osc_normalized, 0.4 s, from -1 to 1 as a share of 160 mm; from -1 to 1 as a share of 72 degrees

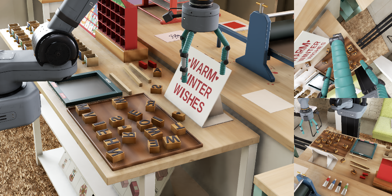R 594 -120 214, 0 0 -100, 0 -100 0, 128. Base. Camera -117 -1198 766, 41 80 -44, 89 -45 1

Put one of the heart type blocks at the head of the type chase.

[-0.001, 0.001, -0.212, 0.000, 0.000, 0.000, -1.00, 0.000, 0.000, 0.000]
